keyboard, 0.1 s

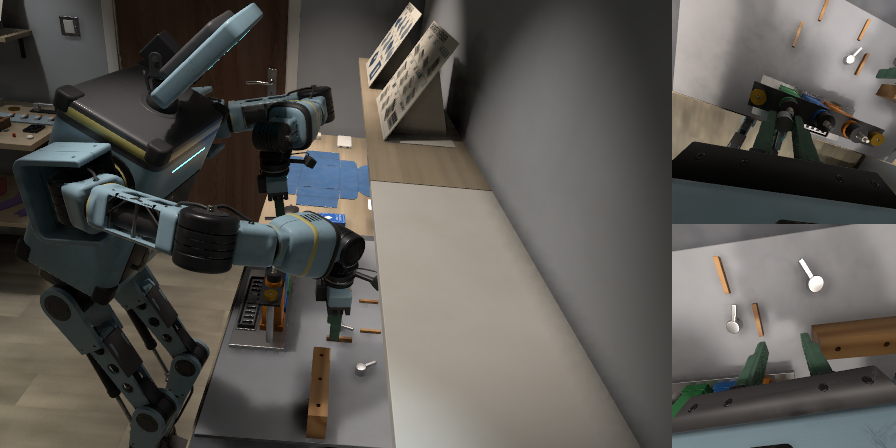R 57 744 927, -1 100 0, 9 0 -100, 46. L -84 606 1157, 13 99 1, 12 -1 -99, 23. Base. Camera 831, 4 47 88, 100 -8 0

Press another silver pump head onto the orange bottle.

R> d13 f7 s12 q5 L> f1 s3 e2 x23
